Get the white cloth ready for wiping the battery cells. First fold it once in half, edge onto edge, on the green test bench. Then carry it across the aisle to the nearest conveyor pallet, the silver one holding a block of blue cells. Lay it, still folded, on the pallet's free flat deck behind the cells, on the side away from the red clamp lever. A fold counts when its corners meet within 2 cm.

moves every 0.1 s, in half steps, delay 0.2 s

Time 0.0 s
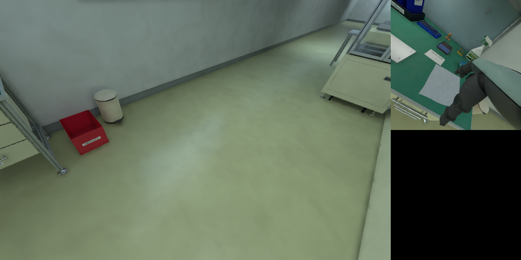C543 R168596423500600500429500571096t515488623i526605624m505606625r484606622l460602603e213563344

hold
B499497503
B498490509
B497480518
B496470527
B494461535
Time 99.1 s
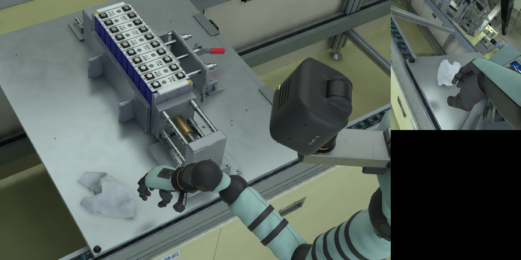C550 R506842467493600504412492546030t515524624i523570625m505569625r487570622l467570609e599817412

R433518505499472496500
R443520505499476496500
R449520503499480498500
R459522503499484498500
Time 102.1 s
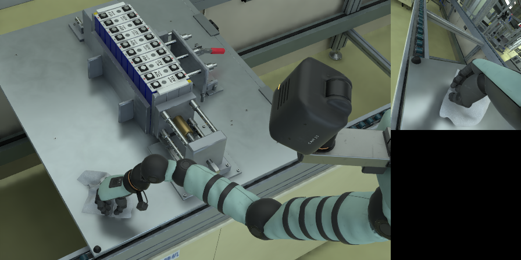C550 R479864469499600500400499509008t515533624i521557626m505556626r488558622l470558609e575800430

Rt500504500i499494499m500494499r500494500l501495500
Rt500505500i499494498m500495499r501494500l501495500
Rt500506500r500495500l501495500
Rt500503499i500498499m500499499
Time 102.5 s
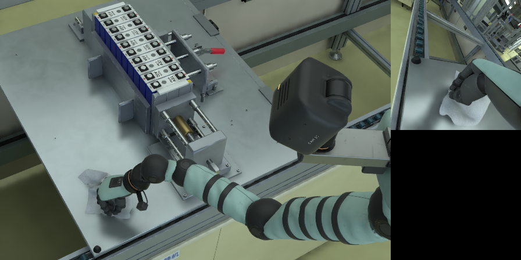C550 R479864469499600500400499509000t515537625i521551626m505549626r489551622l471552609e575800430

R500504500t501508498i500495499m500497499
Rt501513495i499492497m500495498
hold
hold
hold
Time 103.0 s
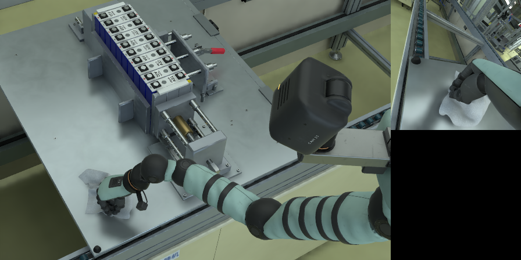C550 R479864469499600500400499509000t515537625i521550625m505548626r489547622l472548609e575800430

R504476501488508503500
R507450504477516508500
R507438511475520509500
R505440505475520509500
R507442502476520511500
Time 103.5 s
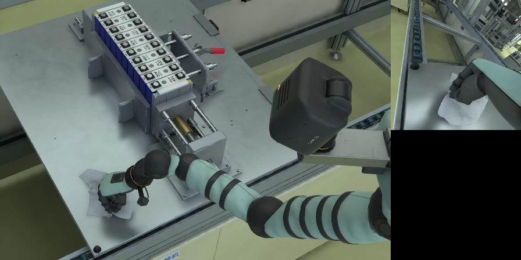C550 R480858469496600492401498515000t515537625i521550625m505548626r489547622l472548609e576800432

R509446504476522511500
R509450504476522511500
R507454504476522513500
R509456502479524514500
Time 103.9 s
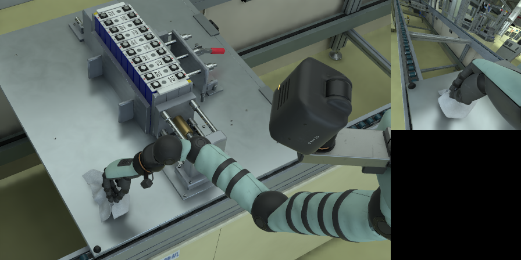C550 R481845470486596476406494532000t515537625i521550625m505548626r489547622l472548609e579800435

R511456501481526513500
R510458497481526513500
R510456499483526515500
R512452497486526516500
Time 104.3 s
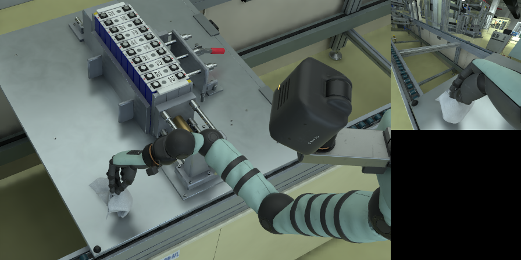C550 R482835470471589465414492550000t515538625i521550625m505548626r489547622l472548609e584803435

R512448493486526516500
R513444488488528516500t502510497
R516440483490528515500i500496498m500501498r500504500l499504500
R519434476492528517500
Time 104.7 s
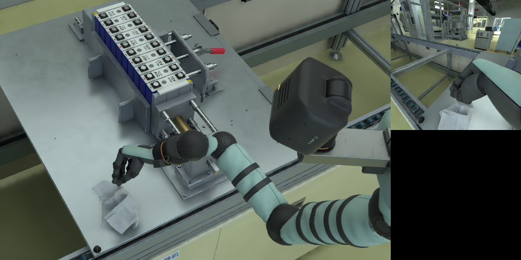C550 R484823469453580462428489568000t514541624i521549625m505547625r489547622l472548609e589808430

R519436476494528516500m500500499
R512462484496516509500t501505499i500496499m500499500
R503488495t501502499i500497499m500500501
R499498502500500500500i500498499m500499500
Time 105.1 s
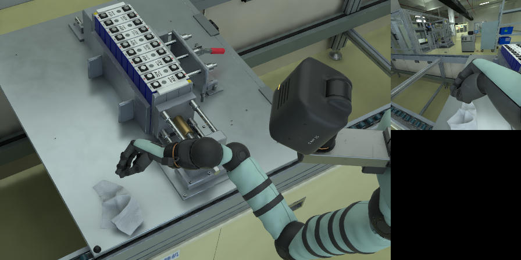C550 R488809465436571470446486583000t515542624i521551625m505549625r489551622l471552609e595813421

Rt500502499m500500499
R502504499501500498500
R518510499510498489500t500497500i500504501m500506501r500505500l499505501
R534516495518496481500t500487500i501514501m500513501r499515501l497514501
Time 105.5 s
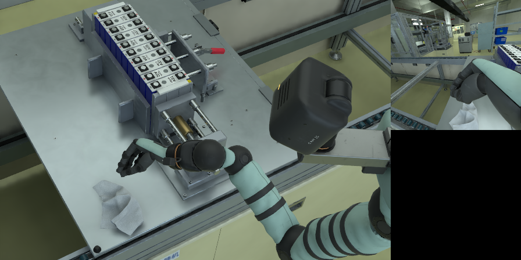C550 R488807464435570471448486584000t515541624i521551625m505549625r489551622l471552609e595813420

R540522495520496476500t500481501i502518501m500516500r498518500l496518500
R540524495520494476500t500484501i502517500m500517500r499511499l497512499
R542524495520492476500i501509499m500511500r499508499l499506499
R544526493520492476500l499504500
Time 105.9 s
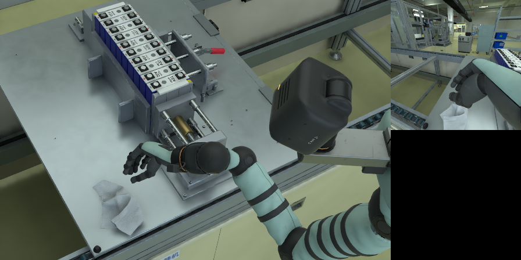C550 R495811463445580478444484581018t515530624i522563626m505562625r488564623l468565610e596814419

R543530491519492476500l499503500
R541532491519490476500
R542530493519488478500
R543534491517488479500
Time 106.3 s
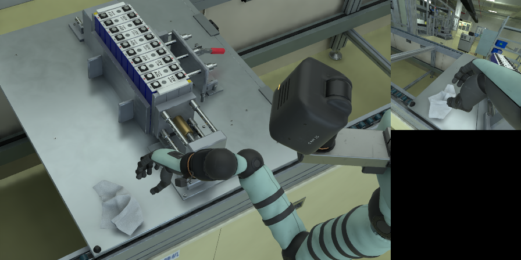C550 R505817462461591489437483575036t515521625i523572625m505572625r487572622l467572610e599815417

R545536490515486479500
R545538490515484479500
R547538491515482477500e512502497
R544540488513482478500e505500503
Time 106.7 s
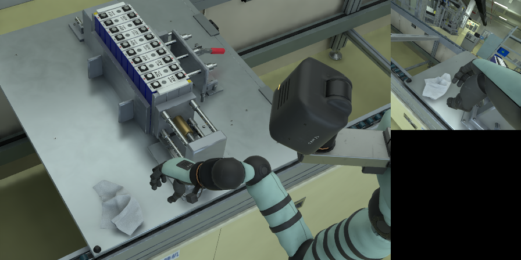C550 R516825460477597499427484566036t514521625i523572625m505573625r487572622l467573609e603817413

R524524498507490488500
R508512498
R499502498499500498500
R498500501
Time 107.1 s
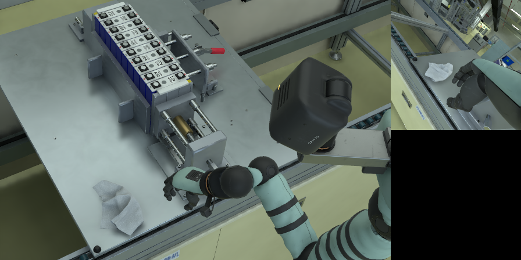C550 R525832459491599506418489556036t514521625i523572625m505573625r487572622l467573609e606818412

hold
hold
R473510501498490499500t501499500i500501500m500501500r500502500l500501500
R447518504498480499500t501497500i500503500m500503500r500504500l499504500
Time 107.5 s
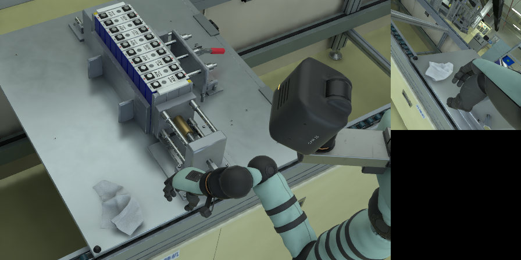C550 R525832459491599506418489556036t514521625i523572625m505573625r487572622l467573609e605818413

R439520504499478498500t500497500m500503500
R433528504499476496500i500502500
R419532505499472496500
R412538505499472498500
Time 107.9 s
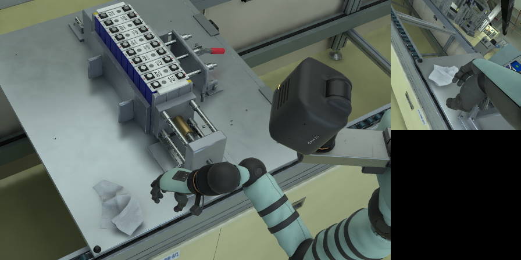C550 R516836460493600504412492546041t515519625i523575625m505575625r487576622l466576610e602817413

R416544504499474498500
R416548502499476496500
R416548502498478494500
R436550501501484496500
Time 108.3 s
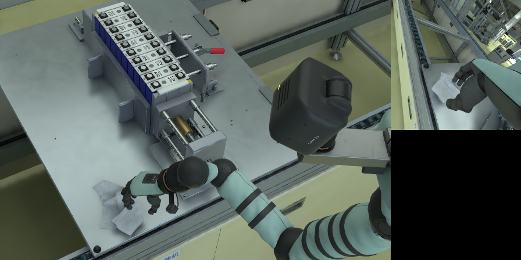C550 R498844460496600501404496527043t515518625i523575625m505576625r487576622l466577609e592813419

R463550502502492499500
R485548498500496500500
R494540502
R498534501
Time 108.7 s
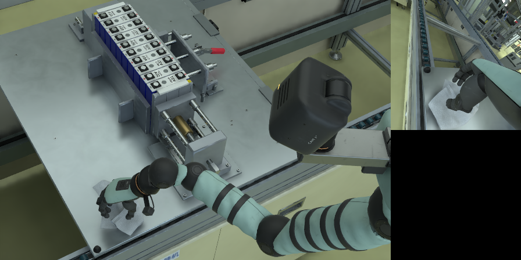C550 R484856461500600500401500515043t515518625i523575625m505576625r487576622l466577609e582807423

R501528498
R502514499
R500504500
hold
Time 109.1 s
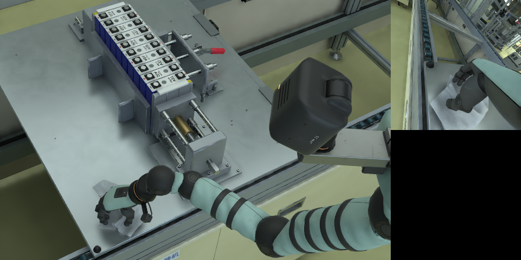C550 R483863461500600500401500514043t515518625i523575625m505576625r487576622l466577609e581807422

hold
Rt500502500m500499500r500499500
Rt500505500i500496500m500495500r500496500l501497500
Rt500506500r500495500l501496500
Rt500506500i500495500m500495500r500495500l501496500
Rt500505500i500496500m500495500r500495500l501496500
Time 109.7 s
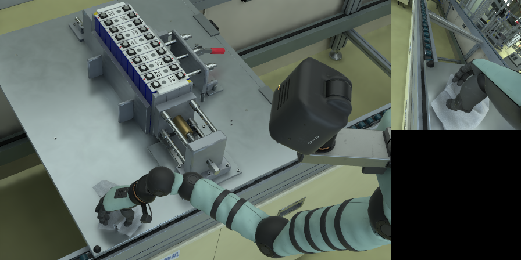C550 R483864461500600500401500514040t515519625i523575625m505574625r487575622l466576609e581807422

Rt500505500i500496500m500495500r500495500l501496500
Rt500505500i500495500m500495500r500495500l501495500
Rt501505500i500496500m500495500r500495500l501495500
Rt501505500i500495500m500495500r500495500l501495500
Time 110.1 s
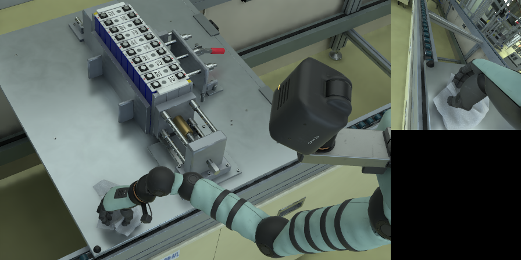C550 R483863461500600500401500514029t514524625i522569625m505568626r487569622l467571609e581807422

Rt500505500i500495500m500494500r500495500l501495500
Rt500505500i500495500m500494500r500495500l501495500
Rt500505500i500495500m500494500r500495500l501494500
Rt500506500i500495500m500494500r500495500l501494500
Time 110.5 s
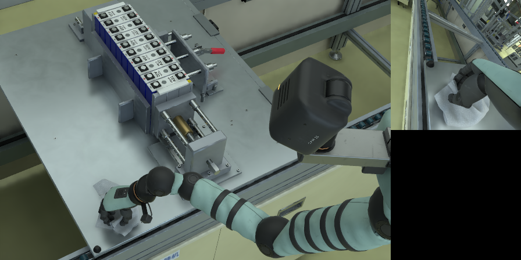C550 R483863461500600500401500514016t515531625i522563625m505561626r488562622l468564610e581807422

Rt500506500i500495500m500494500r500495500l501494500
Rt500506500i500495500m500494500r500495500l501494500
Rt500506500i499495500m500494500r500495500l501494500
Rt500507499i499494499m500495499r500495500l501494500
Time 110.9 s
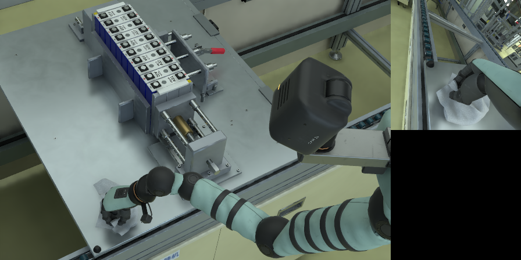C550 R483863461500600500401500514002t515537625i521557625m505553626r488555622l470557610e581807422

Rt500507499i499494499r500495500
R502504499t501505498i500496499l501497499
Rt501510497i500495498m500495498
Rt502515495i499493497m500494497
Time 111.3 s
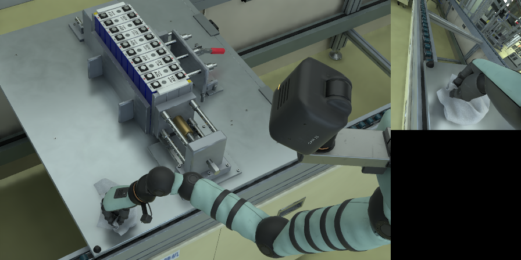C550 R483863461499600500401499514000t514539626i521553626m505550627r489549622l471550610e581807422

Rt502516495i499492497m500494497
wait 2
R502486506494506502500
R504468514487510506500
R501460518485510506500
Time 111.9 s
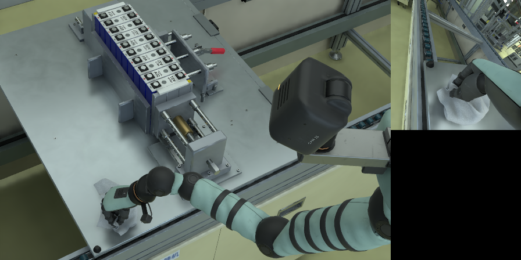C550 R483863461499600499401500515000t515539626i521553626m505550627r489547622l472548609e581807422

R500460516485510506500
R500460515485510506500
R502460516485510506500
R500460516485512506500
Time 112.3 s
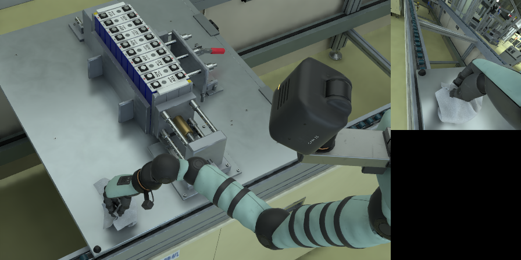C550 R483856463495599490402497522000t515539626i521553626m505550627r489547622l472548609e581806426

R502462514485510506500
R500476508491506505500
hold
hold
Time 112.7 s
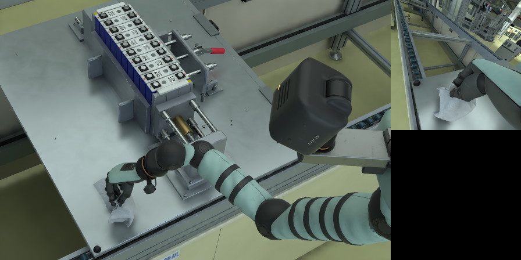C550 R483846467488597479405495531000t515540626i521553626m505550627r489547622l472548609e581803432

hold
hold
hold
R503480503489510507500
R506458507478520512500
